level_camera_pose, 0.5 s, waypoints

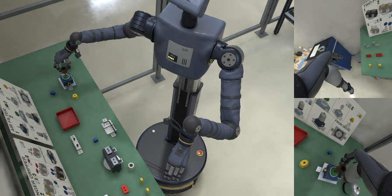R -451 1531 1348, 0 100 0, -94 0 -34, 21, tips 16 28 124, 24 62 125, 6 66 126, -10 40 63, -21 40 56. L 141 1354 653, 0 100 0, 48 0 88, 96, tips 15 12 123, 21 -106 124, 4 -106 125, -13 -107 122, -28 -104 102. Base. Camera 1658, 2 80 60, 100 -2 0
R387883587500600500406500466021t500500500i500500500m500500500r500500500l500500500 L535838413500600500548500588096t500500500i500500500m500500500r500500500l500500500 B500500500

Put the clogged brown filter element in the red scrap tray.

R392875559500600499411500455006t500520494i498491497m500487495r500501494l500501496
